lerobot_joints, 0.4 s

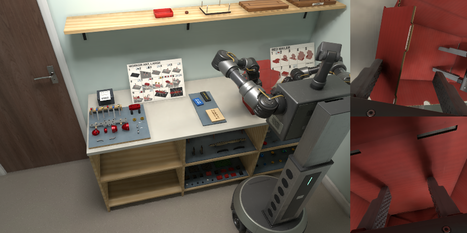R joints 83 37 -112 106 -33 2 66, 481 -107 818, 2 58 -81, -100 2 0, 55. L joints 105 20 -111 117 -51 -5 6, 481 45 941, 16 -33 -93, -3 -94 33, 76. Torso joints 713. Base. Camera -801 983 2037, 72 -20 -66, -27 -96 0
{"right_j1.pos": 83.3, "right_j2.pos": 36.6, "right_j3.pos": -112.2, "right_j4.pos": 105.8, "right_j5.pos": -33.2, "right_j6.pos": 1.8, "right_j7.pos": 66.0, "right_grip.pos": 50, "left_j1.pos": 105.4, "left_j2.pos": 19.7, "left_j3.pos": -111.2, "left_j4.pos": 116.7, "left_j5.pos": -50.8, "left_j6.pos": -5.4, "left_j7.pos": 5.6, "left_grip.pos": 69, "t1.pos": 713.0, "forward.pos": 0.0, "left.pos": 0.0, "turn_left.pos": 0.0}

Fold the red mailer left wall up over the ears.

{"right_j1.pos": 82.0, "right_j2.pos": 35.6, "right_j3.pos": -112.8, "right_j4.pos": 104.4, "right_j5.pos": -32.9, "right_j6.pos": 1.1, "right_j7.pos": 65.3, "right_grip.pos": 50, "left_j1.pos": 105.8, "left_j2.pos": 13.0, "left_j3.pos": -111.2, "left_j4.pos": 114.0, "left_j5.pos": -53.9, "left_j6.pos": -6.4, "left_j7.pos": 10.1, "left_grip.pos": 59, "t1.pos": 711.7, "forward.pos": 0.0, "left.pos": 0.0, "turn_left.pos": 0.0}
